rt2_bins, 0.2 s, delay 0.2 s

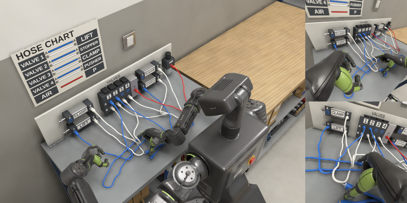R 393 116 26, 27 39 -88, 96 -19 21, 70, tips 15 -12 123, 15 104 124, 6 43 74, -10 40 66, -21 39 60. L 361 344 181, -16 -65 -74, -97 25 -1, 14, tips 17 -27 106, 17 -68 108, 6 -43 74, -10 -40 66, -22 -40 59. Base. Camera -284 616 1147, 55 -46 -70, -67 -74 -4

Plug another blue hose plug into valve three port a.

0 114 131 127 129 131 127 102 128 139 129 128 120 129 128 128 128 128 128 128 128 128 128 128 128 128 128 128 128 217 128 128 128 128 128 128 128 128 128 128 128 128 128 128 128 128 128 128
